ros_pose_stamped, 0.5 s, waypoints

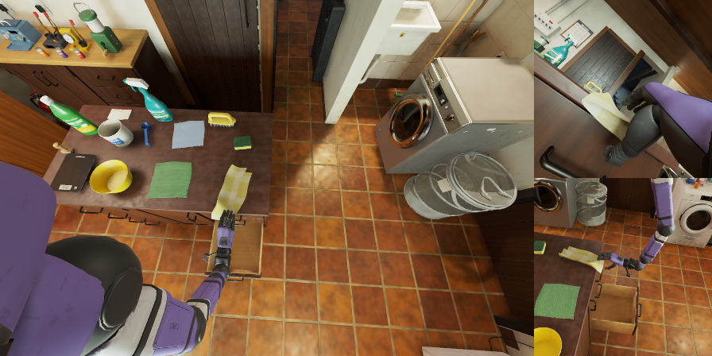R -10 175 582, 0 83 -56, 0 56 83, 80, tips 14 0 122, 21 94 121, 4 95 123, -13 95 120, -28 95 102. Base. Camera 197 56 1476, -2 36 -93, 100 6 0
pose: {position: {x: -0.0103, y: 0.1749, z: 0.5815}, orientation: {x: 0.003, y: 0.883, z: 0.470, w: 0.001}}
gripper: {position: 0.0798}
thumb: {thumb_x: 0.0144, thumb_y: -0.0003, thumb_z: 0.1217}
index: {index_x: 0.0214, index_y: 0.0944, index_z: 0.1214}
middle: {middle_x: 0.0040, middle_y: 0.0947, middle_z: 0.1229}
ring: {ring_x: -0.0127, ring_y: 0.0950, ring_z: 0.1199}
little: {little_x: -0.0281, little_y: 0.0949, little_z: 0.1019}
base: {forward: 0.0000, left: 0.0000, turn_left: 0.000}

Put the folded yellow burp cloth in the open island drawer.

pose: {position: {x: -0.0033, y: 0.2094, z: 0.5804}, orientation: {x: 0.003, y: 0.883, z: 0.469, w: 0.002}}
gripper: {position: 0.0800}
thumb: {thumb_x: 0.0145, thumb_y: -0.0004, thumb_z: 0.1217}
middle: {middle_x: 0.0041, middle_y: 0.0943, middle_z: 0.1225}
ring: {ring_x: -0.0127, ring_y: 0.0944, ring_z: 0.1195}
little: {little_x: -0.0275, little_y: 0.0943, little_z: 0.1023}
base: {forward: 0.0001, left: 0.0000, turn_left: 0.000}
